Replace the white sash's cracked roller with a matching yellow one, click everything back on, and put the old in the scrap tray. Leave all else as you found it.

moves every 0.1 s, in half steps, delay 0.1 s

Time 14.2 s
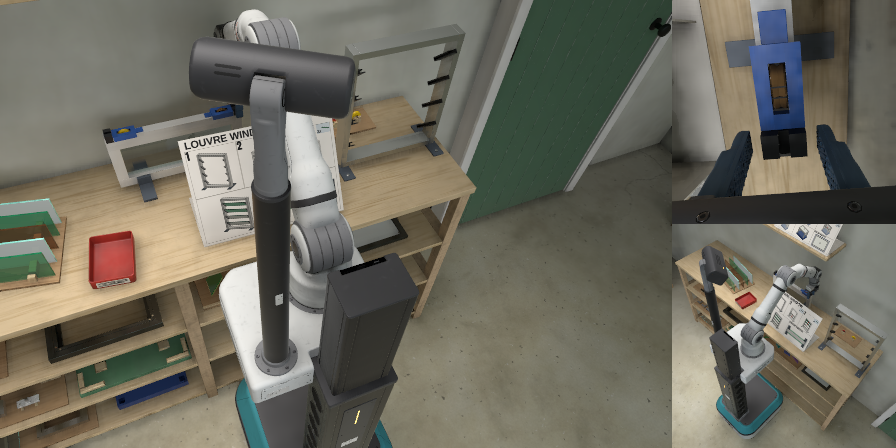C551 R451754555499600500457500590052e486651480

R500500500500500500460
R500500500500500500460
R500498500500500500460
R500498500500500500465
hold
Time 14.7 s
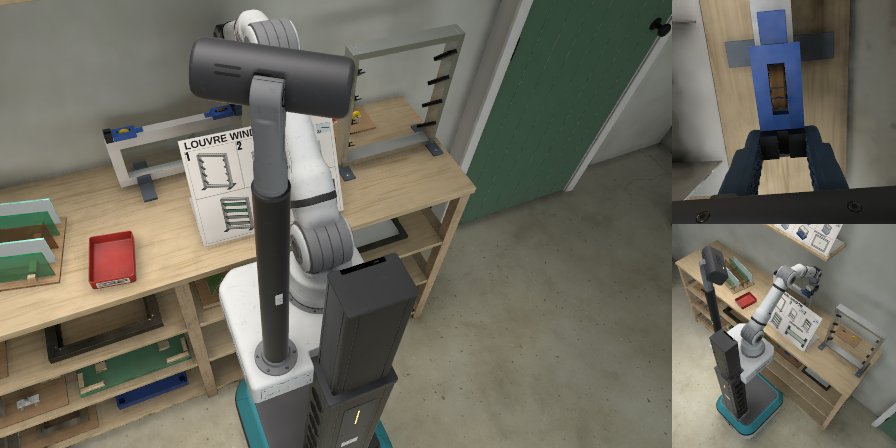C551 R451754555499600500457500590032e486651480

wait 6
R500480500
R498464498
R485462491
R467476482
R442490472
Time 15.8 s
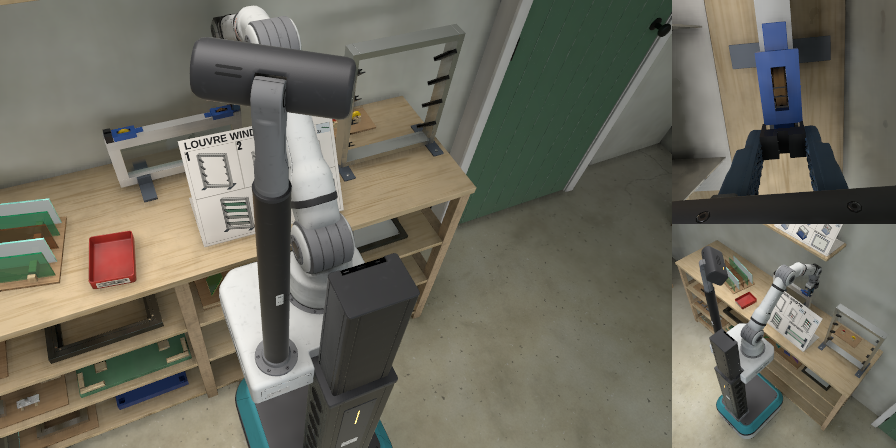C551 R449748554498600500457499590032e486649478

R424494465
R410496457
R405498454
R404500456
R408500458
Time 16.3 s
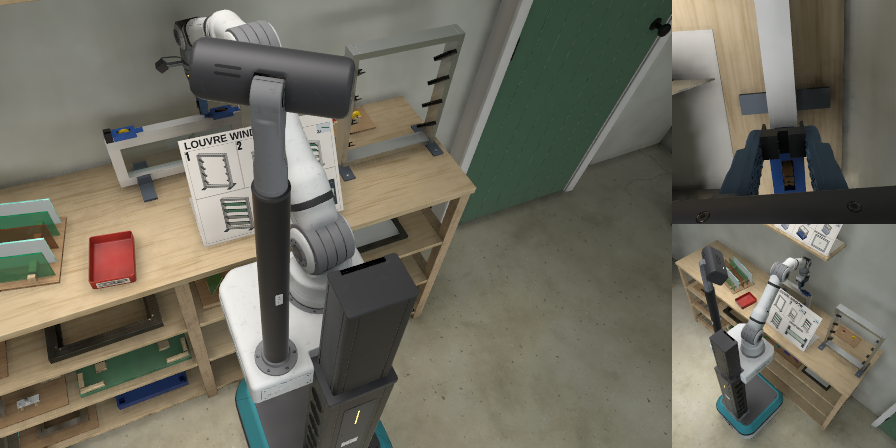C551 R427746544499600500457500590032e477650474

R418500461
R432504466
R447516475
R463524482
R479528489
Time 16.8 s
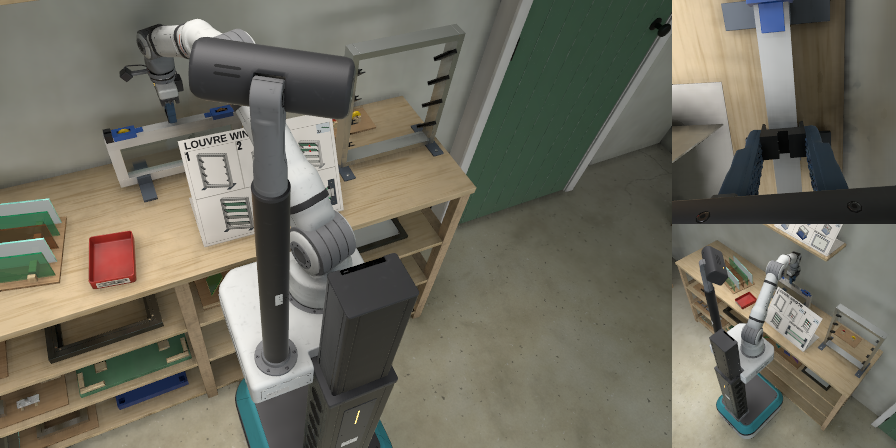C551 R408749535499600500457500590032e467654471

R492522496
R500520498
R502518498
R502512500
hold
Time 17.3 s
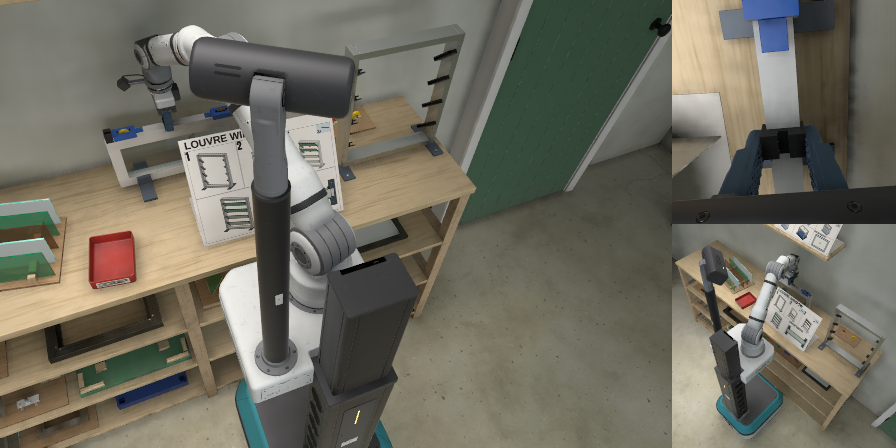C551 R407754534499600500457499590032e464657471

hold
R500500500500500500520
hold
hold
hold
hold
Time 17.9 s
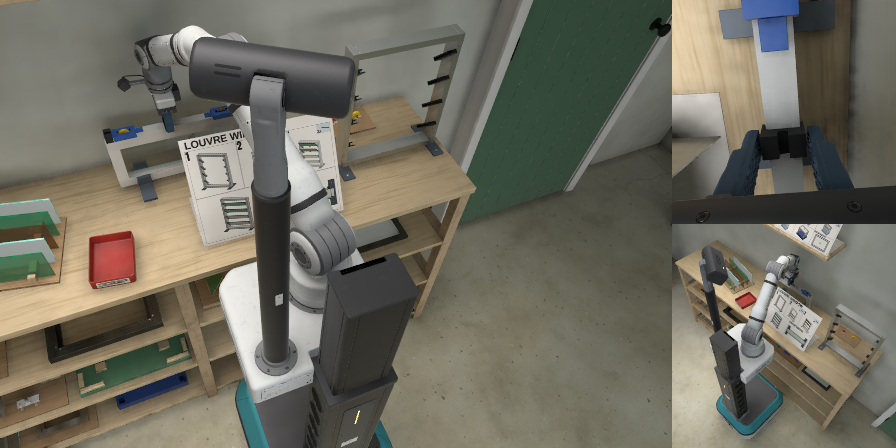C551 R407755534499600500457500590042e464657472

hold
R510500505
R527500514
R551498525
R572500534
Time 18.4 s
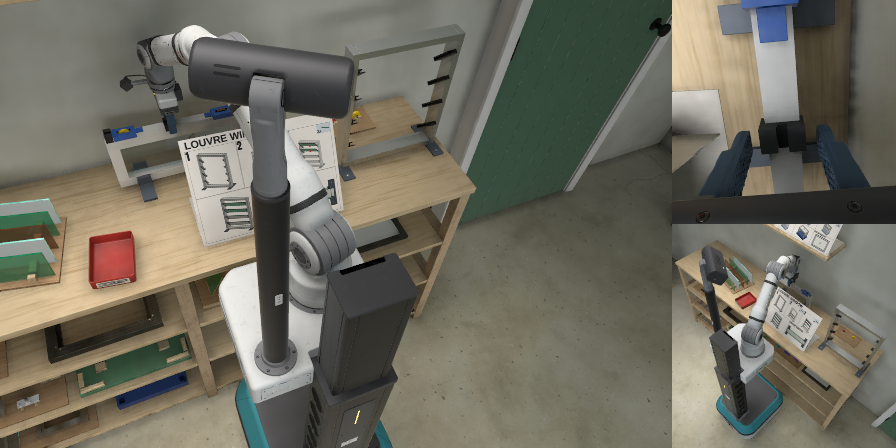C551 R409755535499600500457500590052e466656472

R584500537
R588498537
R586498537500500498500
R580498537
R566498530
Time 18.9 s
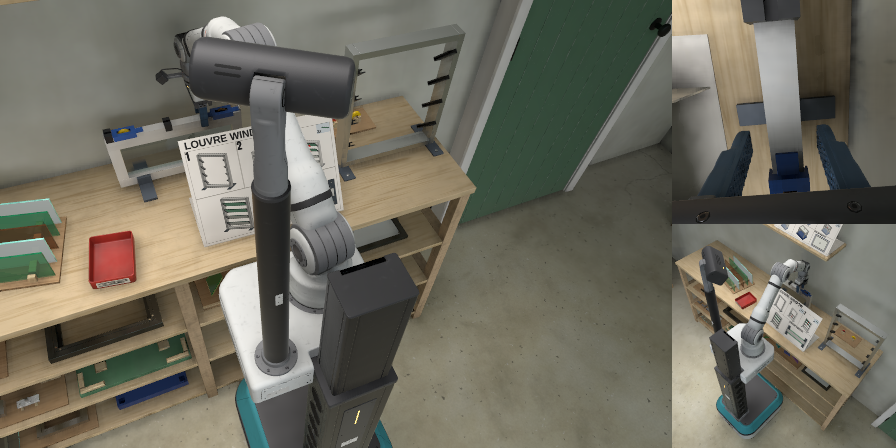C551 R430755545499600500457500590052e476653476

R549498521
R529498514
hold
hold
R500500498500500500460
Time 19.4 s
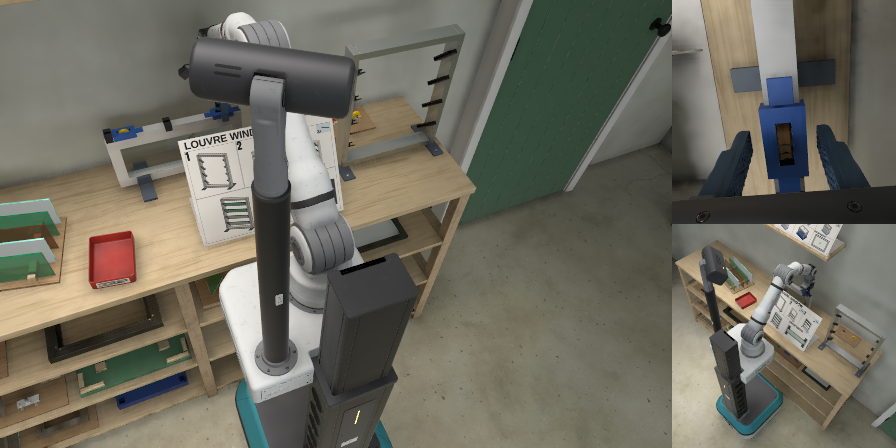C551 R442754550499600500457500590052e482652478

R500500498500500500460
R500500500500500500460
R500500500500500500460
R500500500500500500461
hold
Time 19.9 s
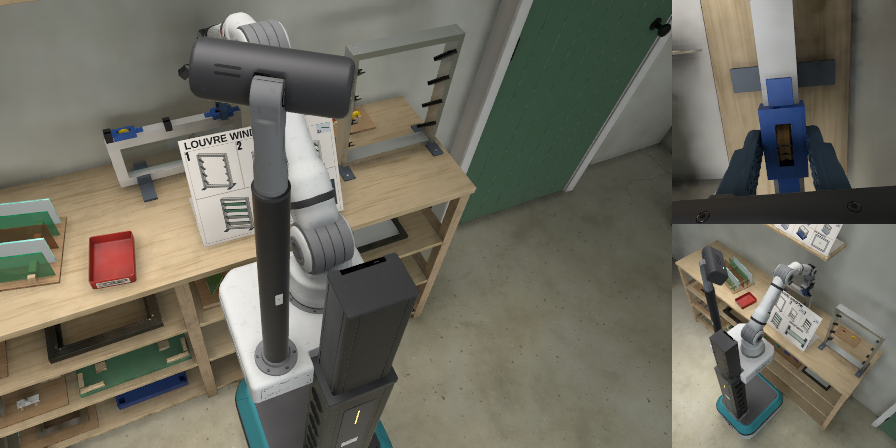C551 R441754550499600500457500590033e481652478

hold
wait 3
R500482498
R498466496
R483464489
R461480480
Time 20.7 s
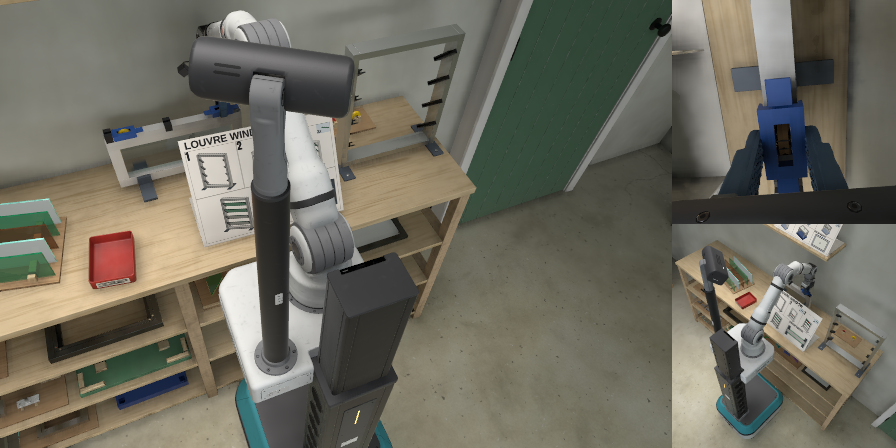C551 R441751550499600500457500590032e482650477

R438494472
R426498468
R436504470
R453512477
R475520488
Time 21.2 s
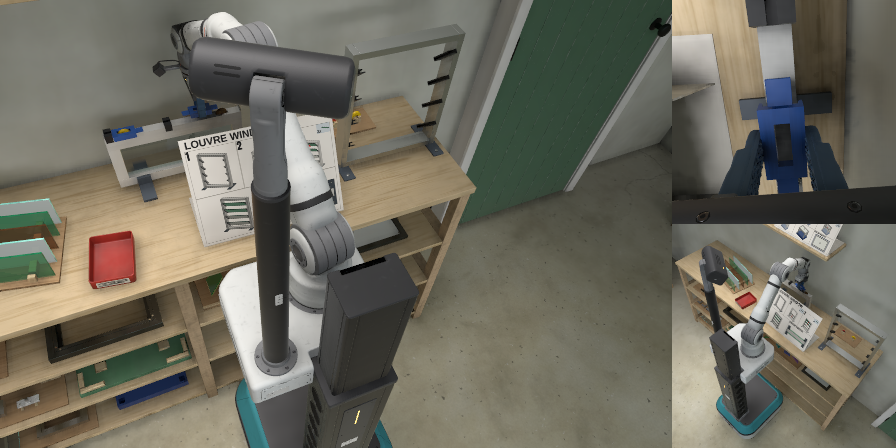C551 R426749543500600500457500590032e475651474

R490522495
R496520498
R498518500
hold
R502504500
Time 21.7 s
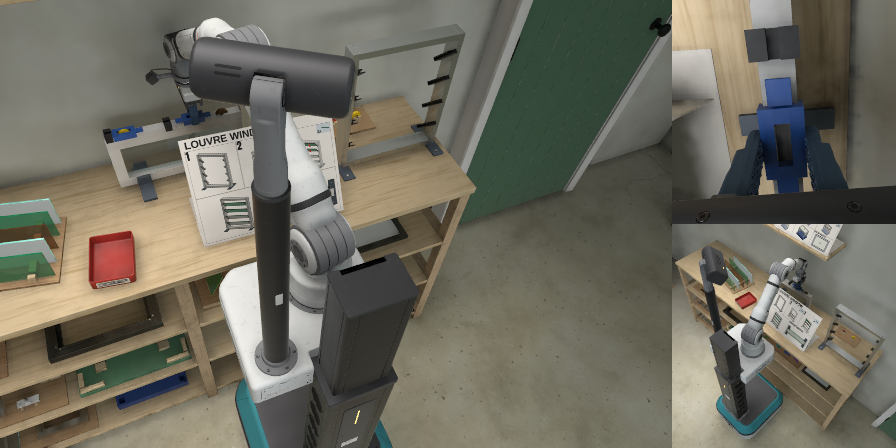C551 R423754542499600500457500590032e472654475

hold
hold
R502502500500500500520
hold
hold
hold
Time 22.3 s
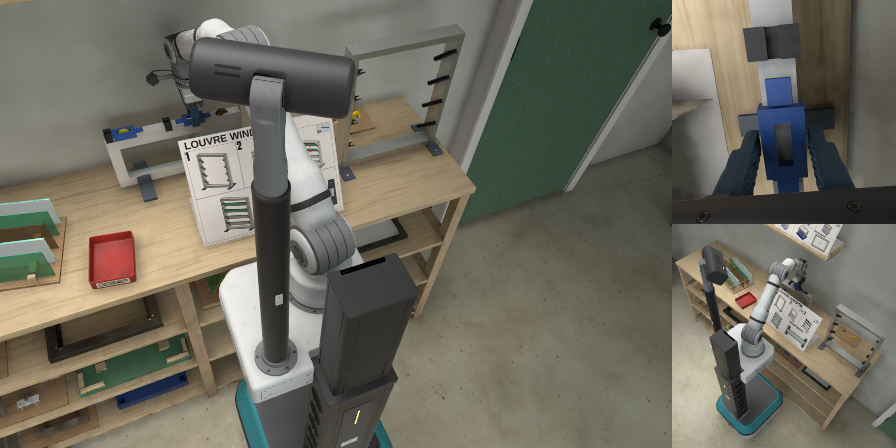C551 R423755542499600500457500590042e472654475

hold
hold
R508496502
R523488509
R541480518498500500497
R555476523498500500507
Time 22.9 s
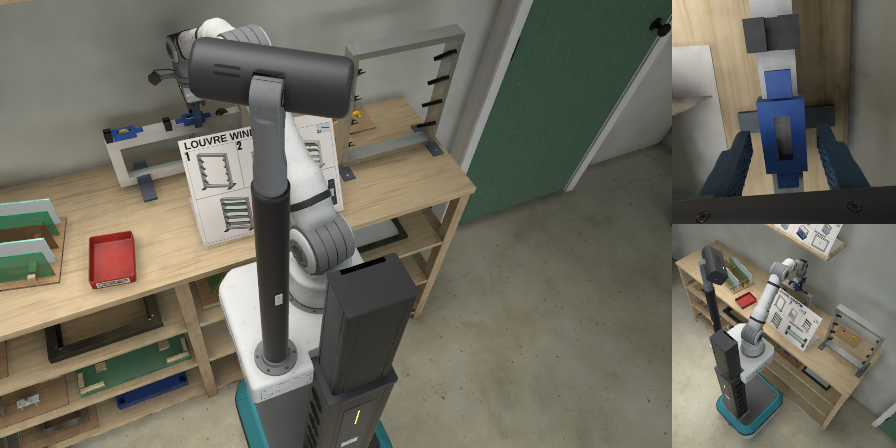C551 R425754542499600500457500590052e474653475

R557482525500500500490
R553494523500500500488
R543504521500500500480
R535508518
R521508511
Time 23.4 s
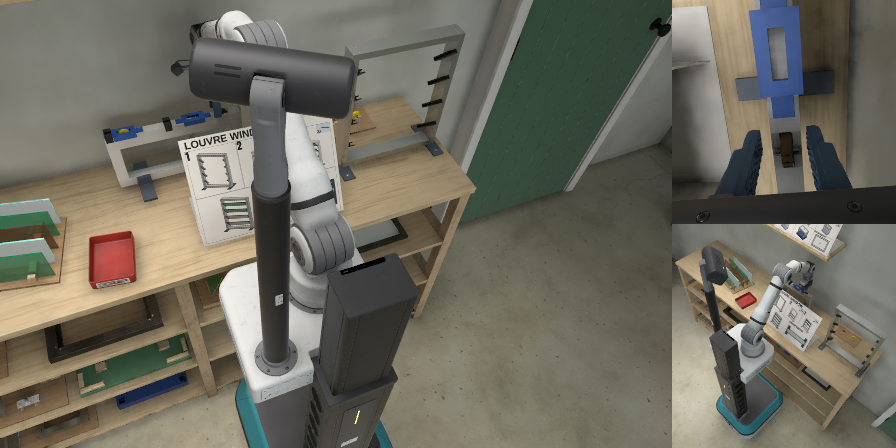C551 R438751549499600499457500590031e481651477

R510504505
hold
R500500500500500498471
hold
hold
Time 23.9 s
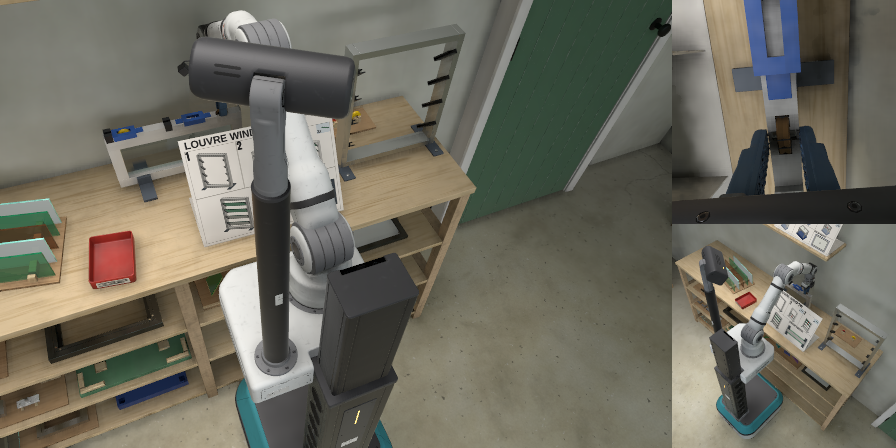C551 R441752550499600499457500590020e482651478

hold
hold
hold
R500480500
R500460500
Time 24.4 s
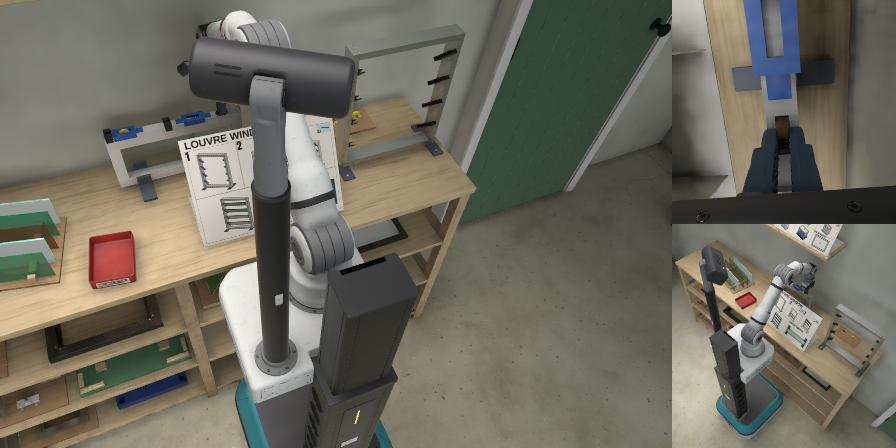C551 R441752550500600499457501590009e482651478

R510446505
R525446510
R555464523
R580488533
R592514538
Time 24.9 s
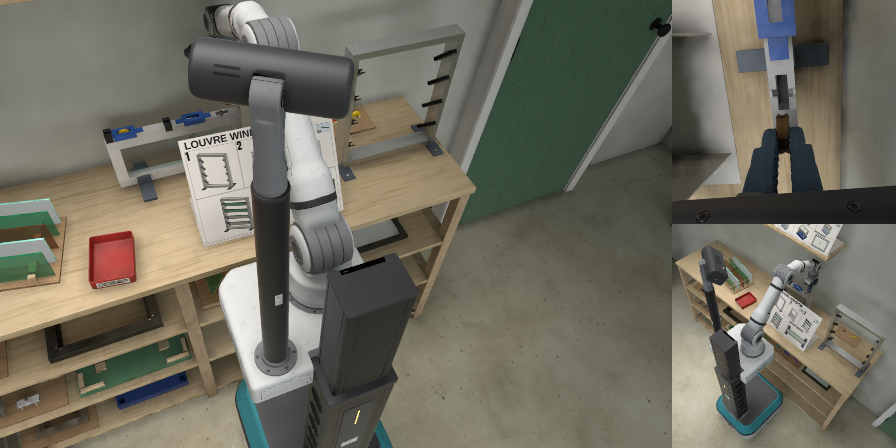C551 R449741554499600499457500590009e486647476

R588536537
R578556531
R571568526
R565576522
R563582520
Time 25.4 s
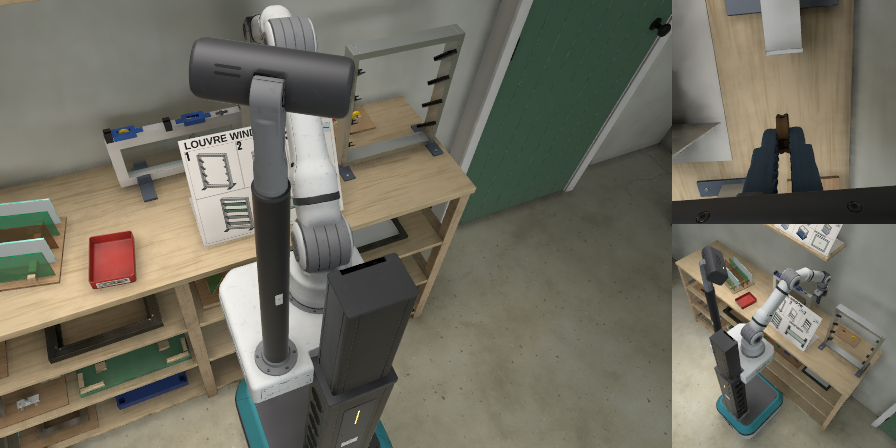C551 R471753562499600499457501590009e495651483

R559584520
R557584519
R555584519
R553584517
R545584515
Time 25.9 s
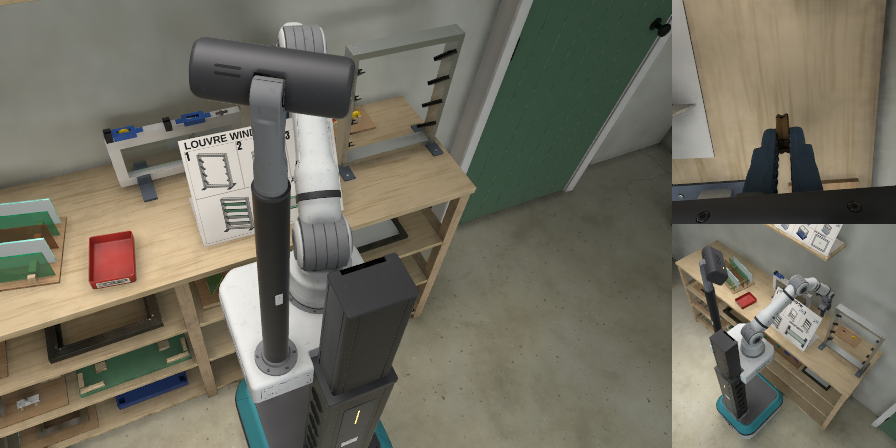C551 R486776568499600499457501590009e500661494

R535580512
R522564507
R510546503
R504532500
R502526500
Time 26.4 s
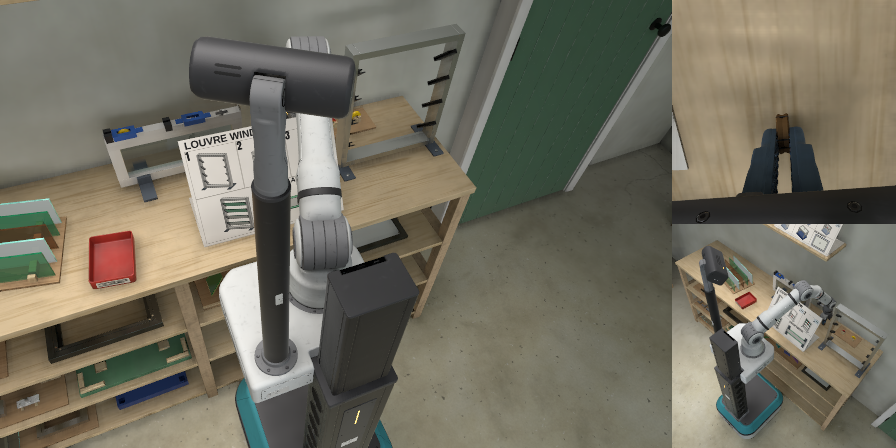C551 R493794570500600499457501590009e503672502

R500516500
hold
hold
R500502500500500502520
hold
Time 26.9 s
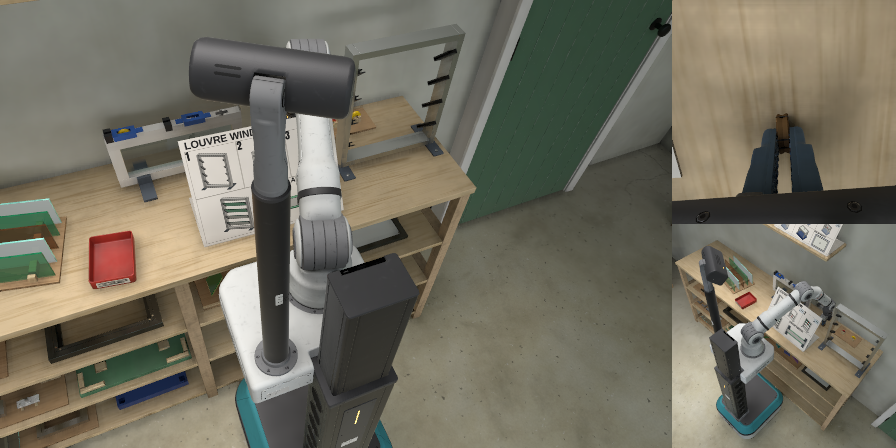C551 R493796570499600499457500590009e503674503

R500502500500500500500
hold
hold
hold
R500488498
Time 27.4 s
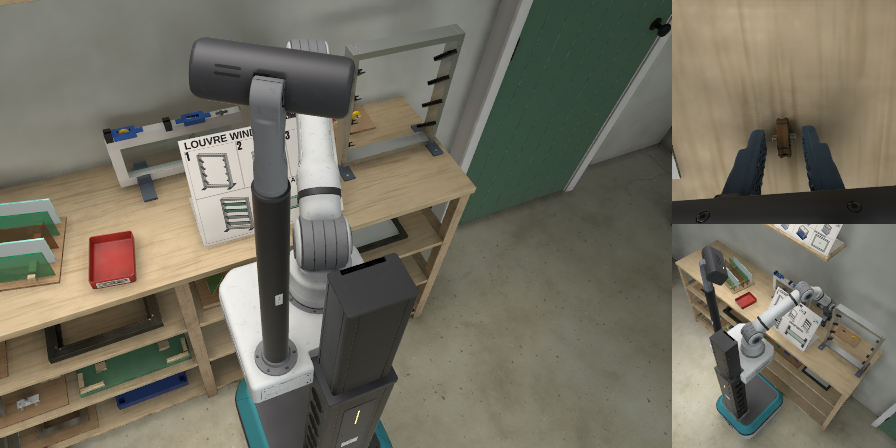C551 R493797570499600499457500590029e503674503

R500468498
R504446504502500498500
R509430515502500494500
R522432527505500486500
R540448538511500477500
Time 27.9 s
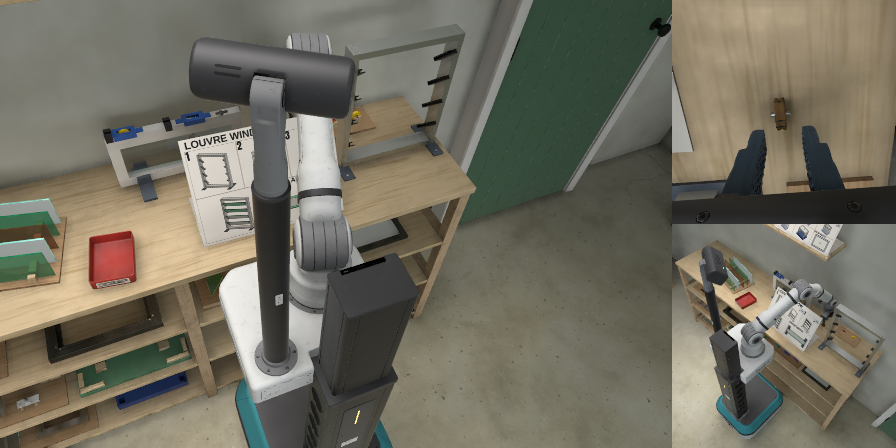C551 R494784572502600501457500590029e504669500

R551470547514500471500
R559488550514500467500
R561502552514500467500
R561508552516500467500
R563512550516500467500
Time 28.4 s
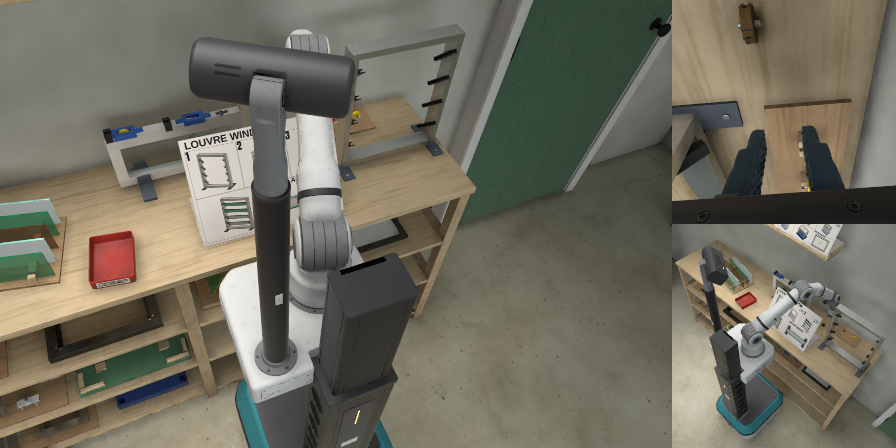C551 R509779584529595513457501590029e503670500

R563512550516500467500
R563514550516502467500
R563514550516502467500
R561512548516500467500
R557510546516500469500
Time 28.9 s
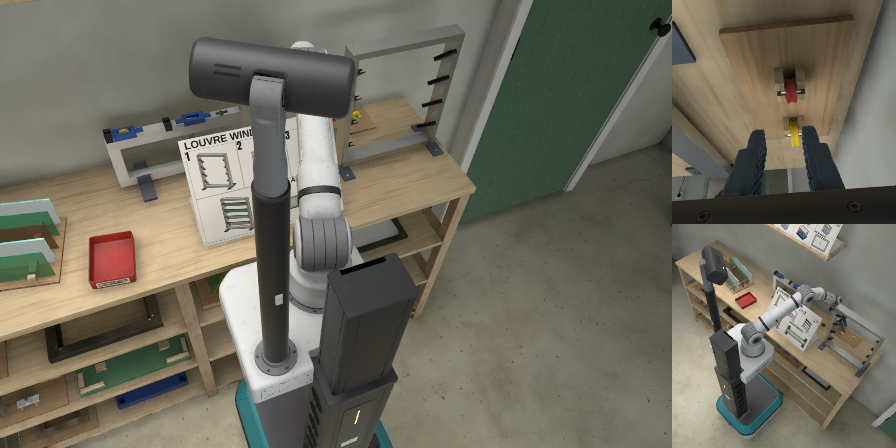C551 R525782598555580524459501591029e503682507

R548510537514500473500
R535510526509500481500
R519506515507498488500
R508502506
R502500500500500498500
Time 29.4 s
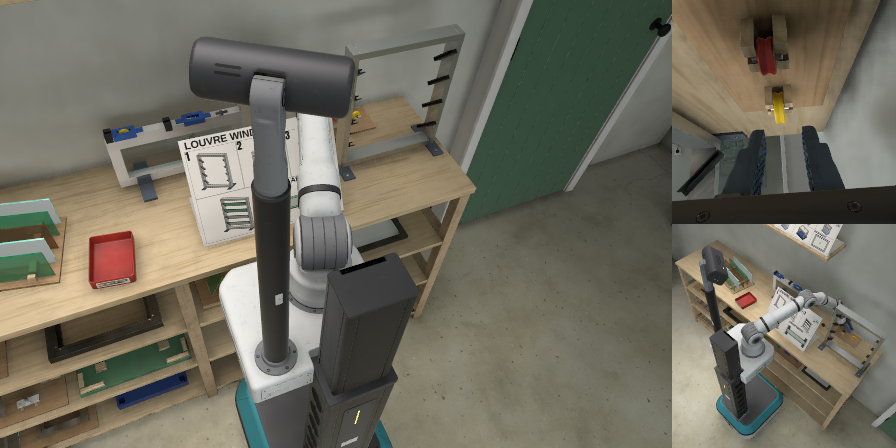C551 R534784605568566531458500591029e504693511

hold
hold
R508506502
R516512505
R522518507500498500500
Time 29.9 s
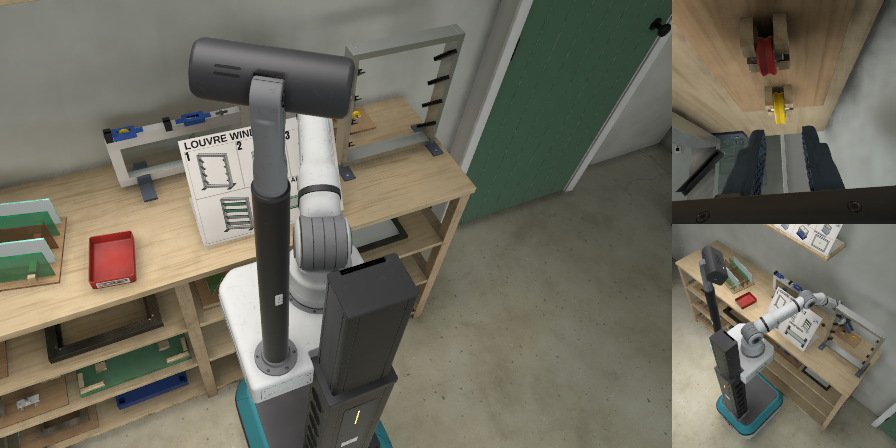C551 R535785605568566531458501591029e504694511

R522518505
R522518503
R520516505
R516514507
R514512507
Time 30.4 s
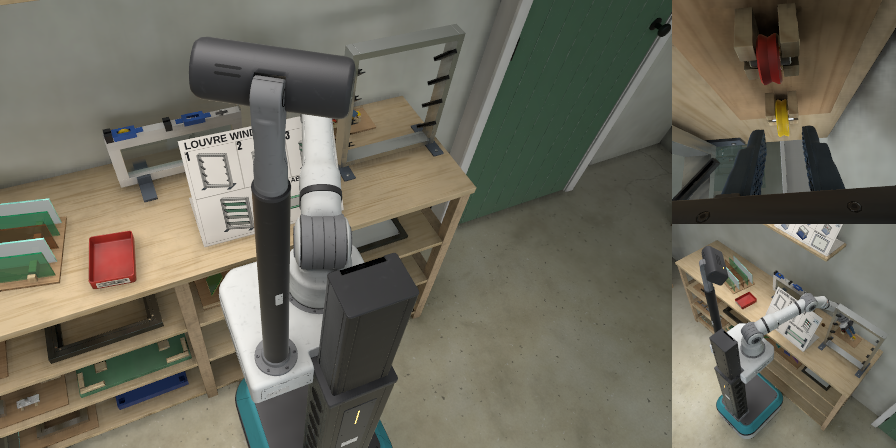C551 R541790607568566531458501591029e508698512

R512510505
R510506503
R506502500
hold
R500500500
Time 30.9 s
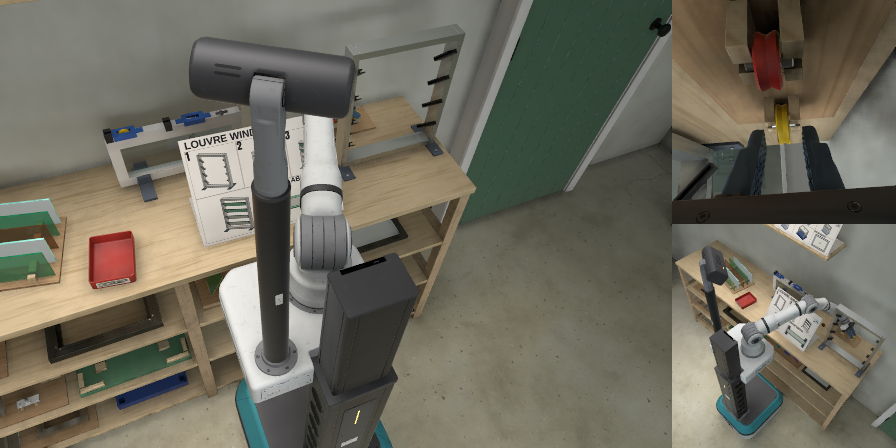C551 R543792608568566531458501591029e509700513

R500500500500500500471
R500500500
hold
hold
hold
hold
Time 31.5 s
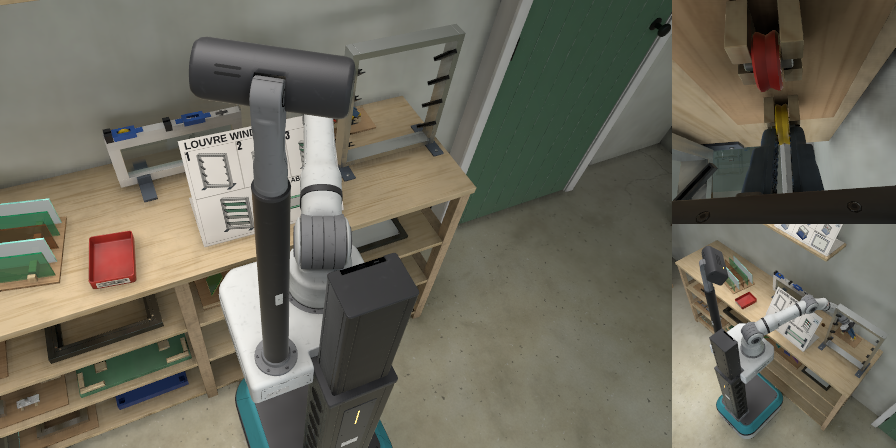C551 R543792608568566531458501591009e509701513

hold
hold
R498480498
R492462496
R481444487
R467440474498500504500
